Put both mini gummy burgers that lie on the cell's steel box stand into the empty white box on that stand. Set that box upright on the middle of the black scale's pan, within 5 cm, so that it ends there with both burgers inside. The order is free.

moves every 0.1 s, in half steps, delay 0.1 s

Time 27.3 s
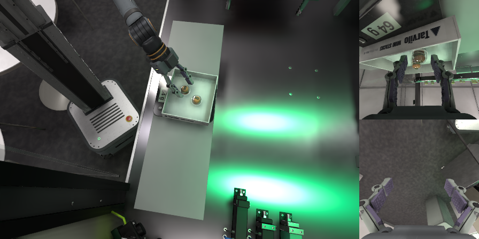C570 R306636221500600500581500559106e268552288 L497666340550578463559501581052e427609430

L500438504
L498418506500500500533
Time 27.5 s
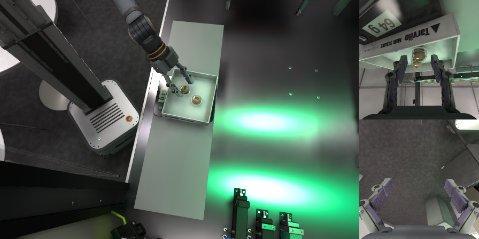C570 R306636221500600500581500559106e268552288 L497664340550578463558501581052e427608431

L490400510
L482394516
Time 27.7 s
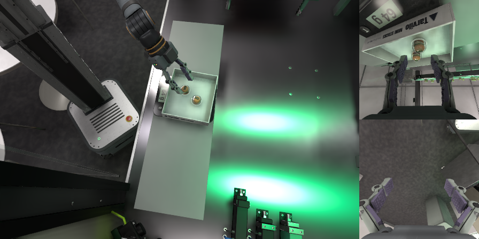C570 R306636221500600500581500559106e268553288 L497657340551578463559501581052e431606434

L478402518
L480418516
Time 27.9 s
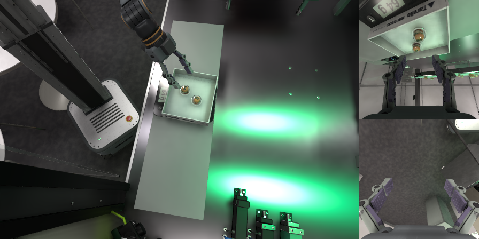C570 R306636221500600500581500559106e268553288 L496648341551578463558501581064e436601438

L486440514
L490458510
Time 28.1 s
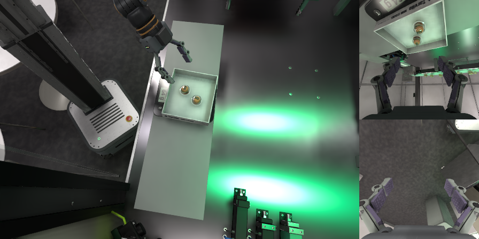C570 R306636221500600500581500559106e268553288 L494640343551578463558501581085e443595442

L494476506
hold
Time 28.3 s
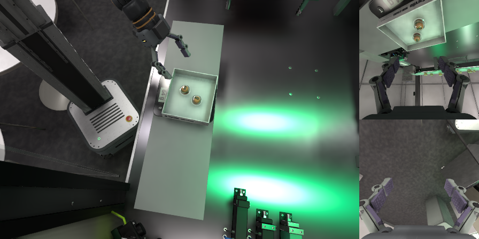C570 R306636221500600500581500559106e268553288 L493636344551578463558501581085e449589445

hold
L500498504
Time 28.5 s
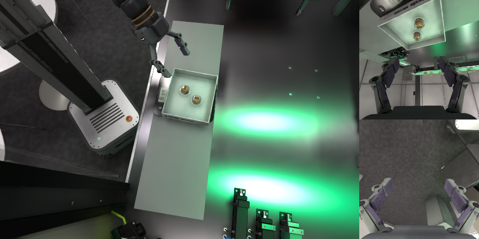C570 R306636221500600500581500559106e268553288 L492635344550578463558501581085e450588445

hold
hold
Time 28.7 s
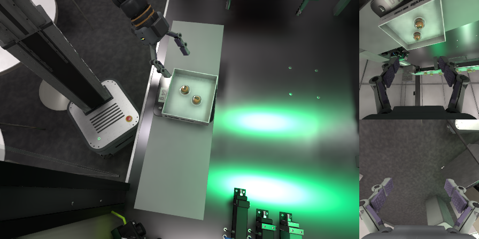C570 R306636221500600500581500559106e268553288 L492635344550578463558501581085e450588445

hold
hold
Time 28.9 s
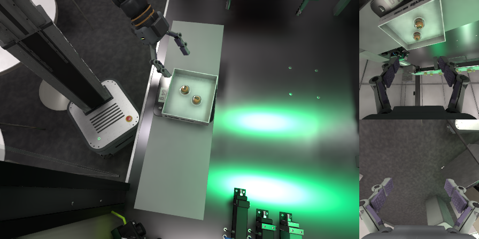C570 R306636221500600500581500559106e268553288 L492635344550578463558501581085e450587445

hold
hold
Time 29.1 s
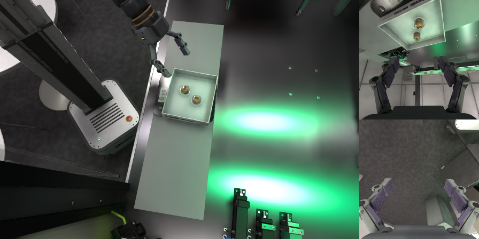C570 R306636221500600500581500559106e268553288 L492635344550578463558501581085e450587445

hold
hold
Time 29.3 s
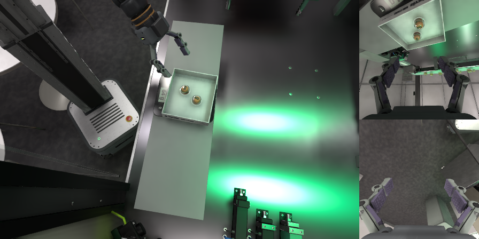C570 R306636221500600500581500559106e268553288 L492635344550578463558501581085e450587445

hold
hold
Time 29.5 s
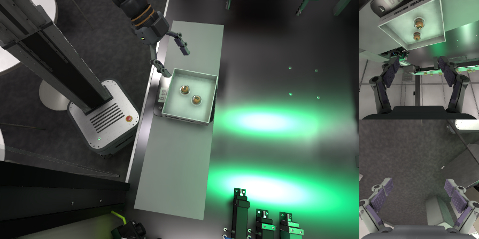C570 R306636221500600500581500559106e268553288 L492635344550578463558501581085e450587445

done
